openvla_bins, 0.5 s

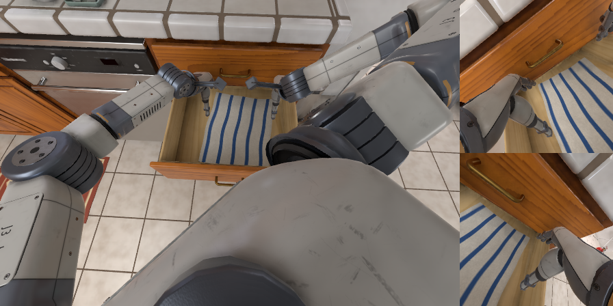R 160 -182 589, 4 35 94, 16 -93 34, 96, tips 15 -12 123, 21 105 124, 4 106 125, -13 107 122, -28 103 103. L -69 -194 592, 14 34 93, -16 93 -32, 96, tips 15 12 123, 21 -106 124, 4 -106 125, -13 -107 122, -28 -104 102. Camera 1211, 0 -38 -93

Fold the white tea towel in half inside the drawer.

128 142 160 128 128 128 255 128 128 128 128 128 128 128 128 128 128 128 128 128 128 128 128 141 160 128 128 128 255 128 128 128 128 128 128 128 128 128 128 128 128 128 128 128
